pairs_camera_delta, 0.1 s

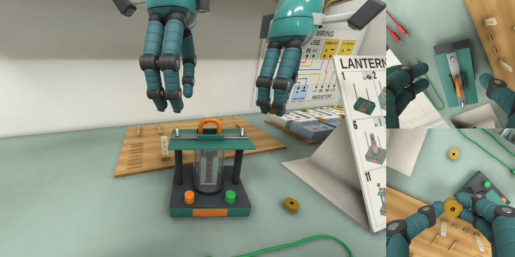R 145 -42 266, 0 92 40, -69 29 -66, 15, tips 0 -16 145, 12 15 146, -12 17 146. L -22 -52 234, 0 92 40, 26 -39 88, 66, tips 0 47 146, 12 -36 147, -12 -36 147. Base. Head -16 24. Camera 1077, 0 -91 -41

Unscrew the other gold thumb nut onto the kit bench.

R: position x=+13 y=+23 z=+12 rotation rx=+0.1 ry=+5.9 rz=+2.2 grip=-15 thumb thumb_x=+0 thumb_y=+6 thumb_z=-3 index index_x=+0 index_y=-5 index_z=-2 middle middle_x=+0 middle_y=-7 middle_z=-2 | L: position x=+38 y=+15 z=+12 rotation rx=+0.4 ry=-11.1 rz=-4.9 grip=-12 thumb thumb_x=+0 thumb_y=-9 thumb_z=+0 index index_x=+0 index_y=+5 index_z=+0 middle middle_x=+0 middle_y=+5 middle_z=+0 | base forward=+0 left=+0 turn_left=+0.0 | head pan=+0.1 tilt=+0.0
